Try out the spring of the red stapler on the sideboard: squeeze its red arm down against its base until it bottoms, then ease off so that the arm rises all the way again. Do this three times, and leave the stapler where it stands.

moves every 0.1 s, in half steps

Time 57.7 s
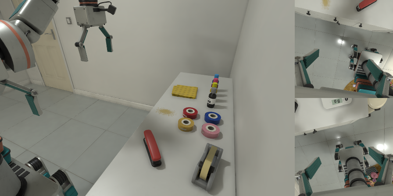C529 R417559315501600500458500409144e375490241 L447541409500600500458500409144e391472473

L500500500500500500460
L509504492500500500460
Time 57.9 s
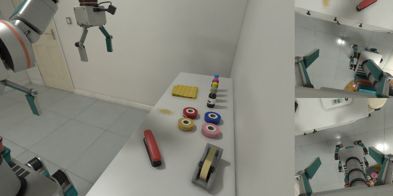C529 R417559315501600500458500409144e375490241 L447541410500600500458500409144e391472473

L523510480500500500460
L544522462500500500460
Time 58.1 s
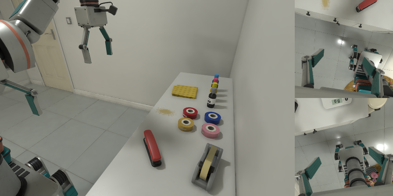C529 R416559315501600500458500409144e375489241 L449541408500600500458500409108e392471472

L563534445500500500460
L580542432500500500460
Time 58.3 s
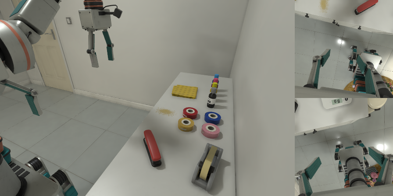C529 R417559315501600500458500409144e375489241 L454544404499600500458500409076e397470468

L589544424498500499460e599506432
L594548422499500497460e606524434
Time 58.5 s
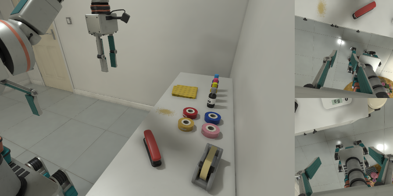C529 R416559315501600500458500409144e375489241 L459547399499600501458500409048e405469461

L594552422499500497460e608544441
L593558424499500497465e606554443
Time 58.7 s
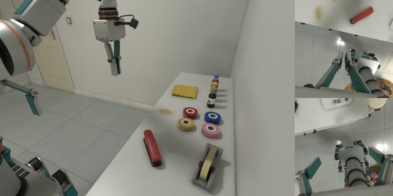C529 R417559315501600500458500409144e375489241 L468552391499600501458500409000e413472456

L590562427e599562443
L587570428e594568445
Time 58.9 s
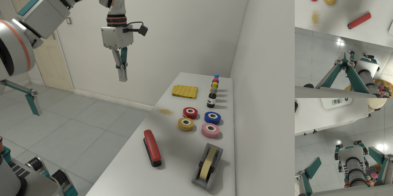C529 R417559315501600500458500409144e375489241 L476557385499600501458501409000e422476451

L585580429e587568441
L582590432e581574441
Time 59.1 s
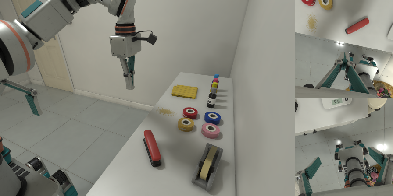C529 R417559315501600500458500409144e375489241 L482563380499600501458500409000e430481445

L578596437
L571604444
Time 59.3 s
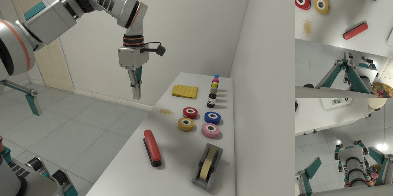C529 R417559315501600500458500409144e375489241 L488571375498600501458500409000e436487440

L563610449e554566440
L549610460
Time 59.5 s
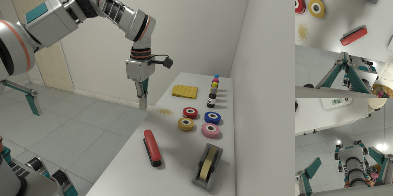C529 R417559315501600500458500409144e375489241 L493580370499600501458500409000e441492434

L535604470
L523590480
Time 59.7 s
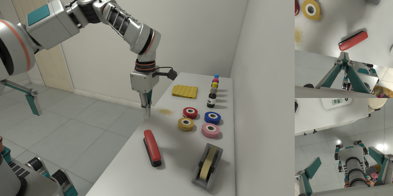C529 R417559315501600500458500409144e375489241 L496588368499600501458500409000e444497430

L511574487
L504550493
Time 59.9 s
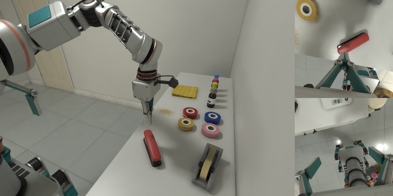C529 R417559315501600500458500409144e375489241 L497593367499600501458500409000e446500428

L501528498
hold
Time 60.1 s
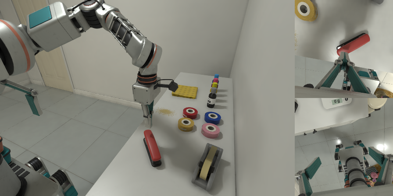C529 R417559315501600500458500409144e375489241 L497596367499600500458500409000e446502427

hold
hold
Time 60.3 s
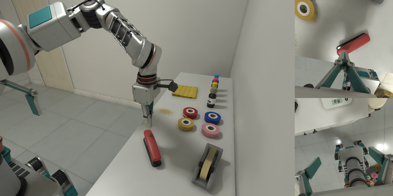C529 R417559315501600500458500409144e375489241 L497596367500600500458500409000e446502428

L500502500
L500514500
L499526497
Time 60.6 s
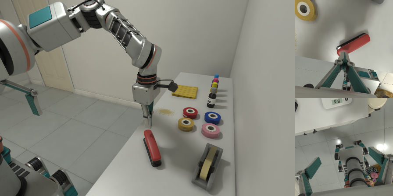C529 R417559315501600500458500409144e375489241 L497597367500600500458500409000e446502428

L498540499
L498546499
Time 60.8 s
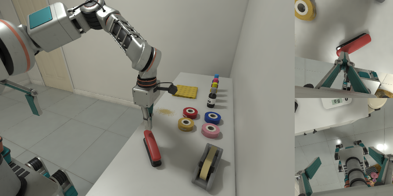C529 R417559315501600500458500409144e375489241 L497600367500600500458500409000e447503427

L500546500
L500542500
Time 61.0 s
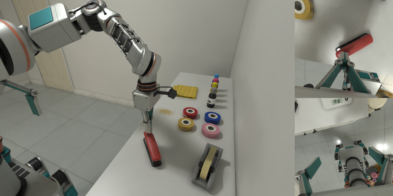C529 R417559315501600500458500409144e375489241 L497602367500600500458500409000e447505426

L499536502
L499532502
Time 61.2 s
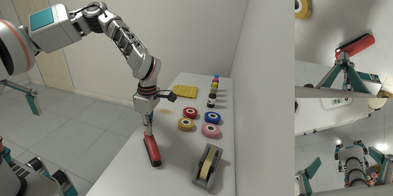C529 R417559315501600500458500409144e375489241 L497606367500600500458500409000e448506426

L499530504
L499528502
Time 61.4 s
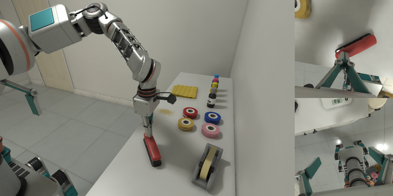C529 R416559315501600500458500409144e375489241 L497608367500600500458500409000e448507426

L501524498
L501526498
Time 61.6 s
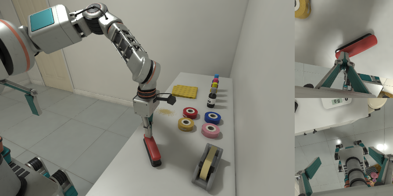C529 R416559315501600500458500409144e375489241 L497609367500600500458500409000e448508426

hold
hold
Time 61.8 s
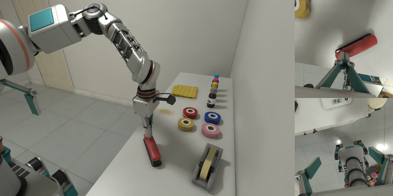C529 R416559315501600500458500409144e375489241 L497609367501600500458500409000e448508426

hold
L503520499
L503512499
L501500498
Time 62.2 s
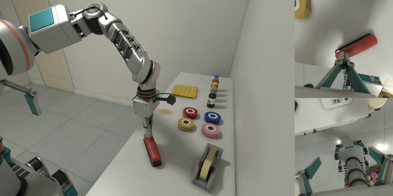C529 R416559315501600500458500409144e375490241 L497609367500600500458500409000e448508426

L501488498
L499476497
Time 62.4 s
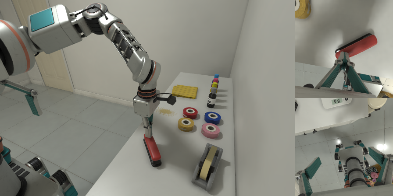C529 R417559315501600500458500409144e375490241 L497609367500600500458500409000e448507426

L499466497
L498470499
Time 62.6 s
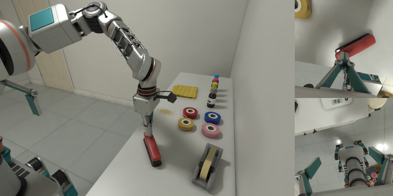C529 R417559315501600500458500409144e375489241 L497606367500600500458500409000e448506426

L499480502
L502492501
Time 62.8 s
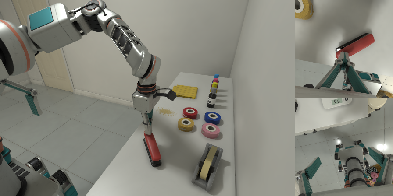C529 R417559315501600500458500409144e375489241 L497604367500600500458500409000e447505427

L503502499
L500516500
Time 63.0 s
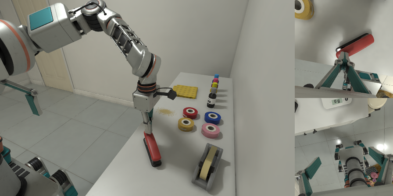C529 R417559315501600500458500409144e375489241 L497604367500600500458500409000e447504426

L500528500
L501534503
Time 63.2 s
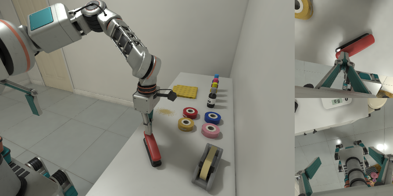C529 R417559315501600500458500409144e375489241 L497606367500600500458500409000e448505426

L501534503
L502530501
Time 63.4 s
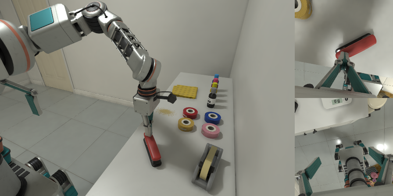C529 R416559315501600500458500409144e375489241 L497608367500600500458500409000e448506426

L501526498
L501514498
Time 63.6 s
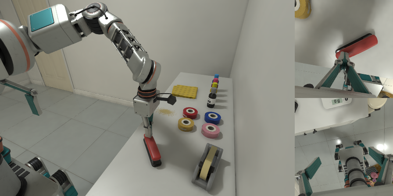C529 R416559315501600500458500409144e375489241 L497609367500600500458500409000e448507426

L501506498
L501496498
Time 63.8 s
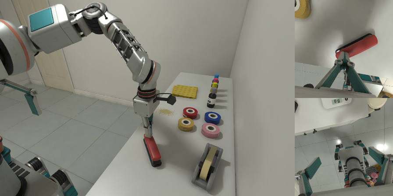C529 R416559315501600500458500409144e375489241 L497609367500600500458500409000e448507426

L501484498
L501474498
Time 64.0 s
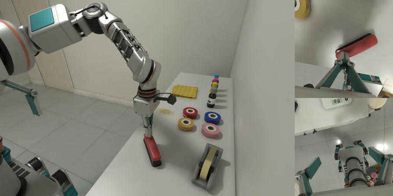C529 R417559315501600500458500409144e375489241 L497609367500600500458500409000e448506426

L501468498
L502474501
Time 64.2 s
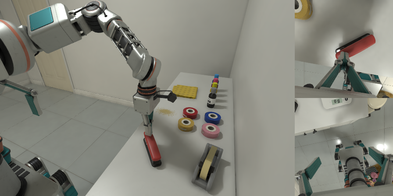C529 R416559315501600500458500409144e375489241 L497606367500600500458500409000e448505426

L501482503
L500492500
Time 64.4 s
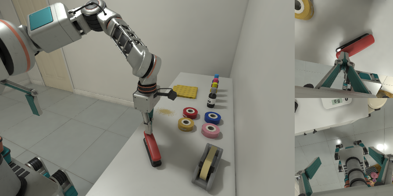C529 R417559315501600500458500409144e375489241 L497604367500600500458500409000e447504426

L500504500
L501518498
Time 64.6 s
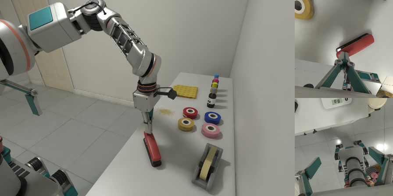C529 R417559315501600500458500409144e375489241 L497604367500600500458500409000e447504426

L501528498
L500534500
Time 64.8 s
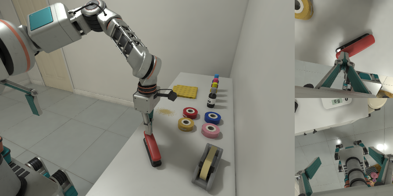C529 R417559315501600500458500409144e375489241 L497606367500600500458500409000e448505426

L500534500
L498530499
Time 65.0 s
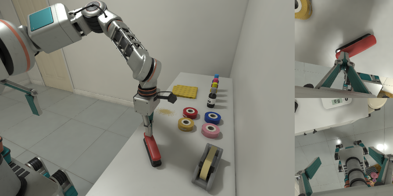C529 R416559315501600500458500409144e375489241 L497608367500600500458500409000e448506425

L499526497
hold
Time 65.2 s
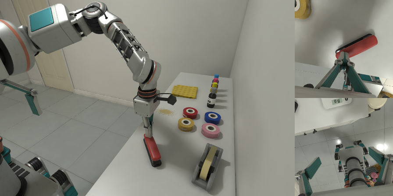C529 R416559315501600500458500409144e375489241 L497609367500600500458500409000e448507425

hold
L499516497
hold
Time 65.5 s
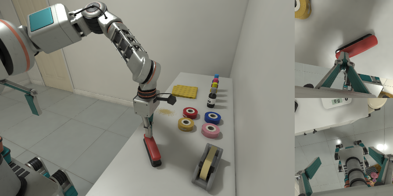C529 R416559315501600500458500409144e375489241 L497609367500600500458500409000e448507425

hold
L499510497e503512505
L499502497
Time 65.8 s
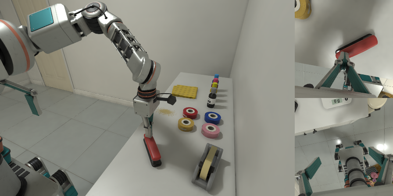C529 R416559315501600500458500409144e375489241 L497609367500600500458500409000e448507425

L498492499
L500482500
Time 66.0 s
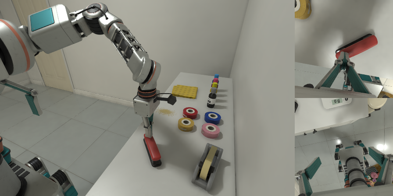C529 R417559315501600500458500409144e375489241 L497609367500600500458500409000e448507426

L500474500
L500470500
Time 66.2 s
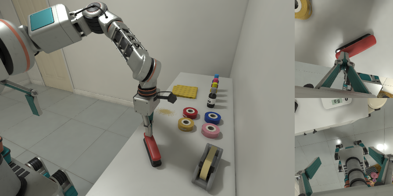C529 R417559315501600500458500409144e375489241 L497607367500600500458500409000e448506426

L500464500
L500456500500500500540
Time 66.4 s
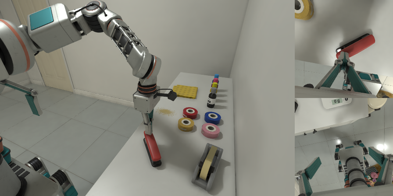C529 R417559315501600500458500409144e375489241 L497604367500600500458500409000e447505427

L499438497500500500540
L501420498500500500540
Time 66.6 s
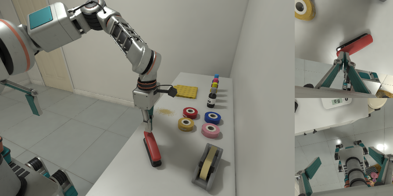C529 R417559315501600500458500409144e375489241 L497600367500600500458500409011e447503427

L499404497500500500540
L497392495499500502540
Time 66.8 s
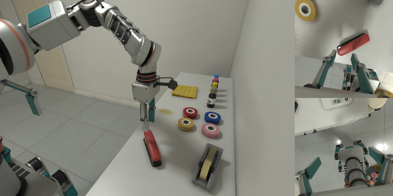C529 R417559315501600500458500409144e375489241 L497593367500600500458500409051e445499428

L497390495499500502540
L499394496499500502540e484468505
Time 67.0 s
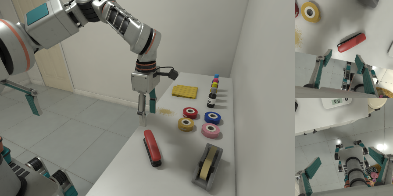C529 R417559315501600500458500409144e375489241 L497584367500600499458499409090e443495428

L501414498502500501540e491486508
L504434501502500501539
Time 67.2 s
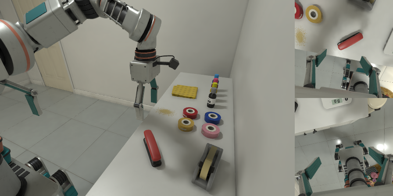C529 R416559315501600500458500409144e375490241 L497576366500600499458499409118e442493429

L504460501
hold
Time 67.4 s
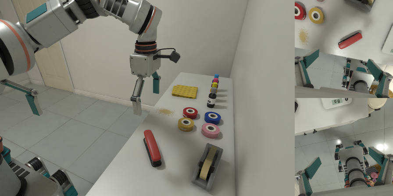C529 R417559315501600500458500409144e375489241 L497571366500600500458500409144e442492429

hold
L501500498
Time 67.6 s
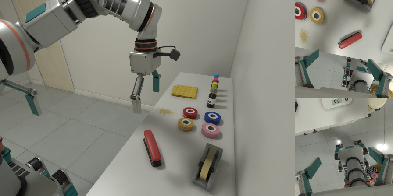C529 R416559315501600500458500409144e375489241 L497571367500600500458500409144e442492429

hold
hold
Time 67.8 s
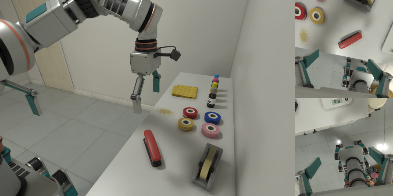C529 R417559315501600500458500409144e375489241 L497571366500600500458500409144e442492429

hold
hold
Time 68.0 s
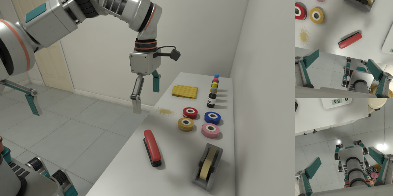C529 R416559315501600500458500409144e375489241 L497571366500600500458500409144e442492429

hold
hold
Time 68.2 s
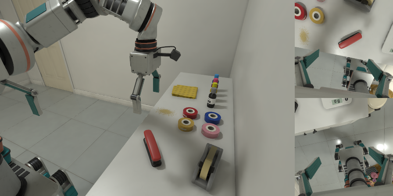C529 R417559315501600500458500409144e375489241 L497571366500600500458500409144e442492429

hold
hold
